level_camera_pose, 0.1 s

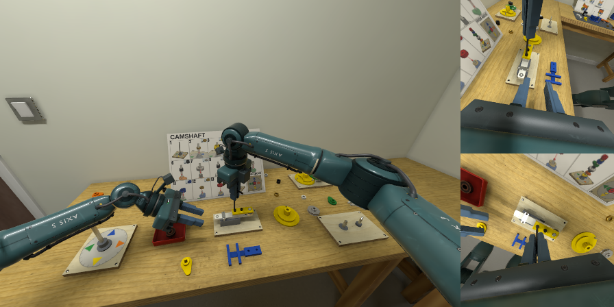R 15 356 388, 0 100 0, 65 0 76, 4. L -96 391 330, 84 53 12, 15 0 -99, 30. Base. Camera 1315, 0 46 89, 100 0 0
R504589347500600500565500576004 L476598333584553512515500401030 B500500500

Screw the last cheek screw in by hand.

R504590347501600500570499572000
